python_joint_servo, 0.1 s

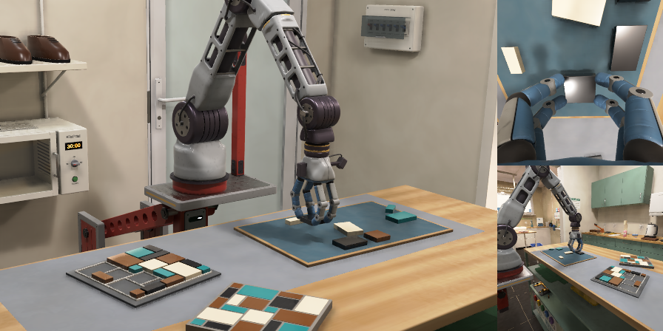R joints -1 26 115 0 39 4, 773 7 68, 0 0 -100, 100 -5 0, 41, tips 18 -29 146, 18 28 146, -18 28 146, -18 -29 146. Torso joints 405. Camera 1945 -1087 570, -77 59 -23, 60 80 2
arm.servo_j([-0.016, 0.457, 2.009, -0.001, 0.678, 0.065])
arm.gripper.move(0.041)
arm.move_thumb(0.018, -0.029, 0.146)
arm.move_index(0.018, 0.028, 0.146)
arm.move_middle(-0.018, 0.028, 0.146)
arm.move_ring(-0.018, -0.029, 0.146)
torso.move(0.405)

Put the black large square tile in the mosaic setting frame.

arm.servo_j([0.070, 0.436, 2.015, -0.002, 0.692, -0.044])
arm.gripper.move(0.026)
arm.move_thumb(0.018, -0.019, 0.143)
arm.move_index(0.018, 0.013, 0.142)
arm.move_middle(-0.018, 0.013, 0.142)
arm.move_ring(-0.018, -0.013, 0.142)
